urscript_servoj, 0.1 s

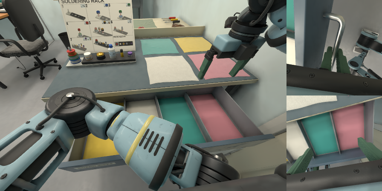R joints 125 53 -64 104 -84 115 -128, 505 -304 925, 0 0 -100, 0 -100 0, 110. L joints 116 -16 -98 112 68 -97 38, 276 -127 715, 22 0 -98, -98 -1 -22, 12. Torso joints 255. Base. Head -7 49. Camera 237 -10 1153, 66 -8 -75, -12 -99 0
servoj([2.1852, 0.9334, -1.1124, 1.8158, -1.4670, 2.0037, -2.2389]) # right
rq_move(0) # right
servoj([2.0177, -0.2715, -1.7142, 1.9490, 1.1912, -1.6847, 0.6622]) # left
rq_move(228) # left
set_torso([0.255])
set_base([0.000, 0.000, 0.0000])
set_head([-0.1218, 0.8493])

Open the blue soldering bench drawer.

servoj([2.1855, 0.9334, -1.1122, 1.8167, -1.4668, 2.0038, -2.2382]) # right
servoj([2.0141, -0.2770, -1.7162, 1.9500, 1.1969, -1.6871, 0.6626]) # left
rq_move(235) # left
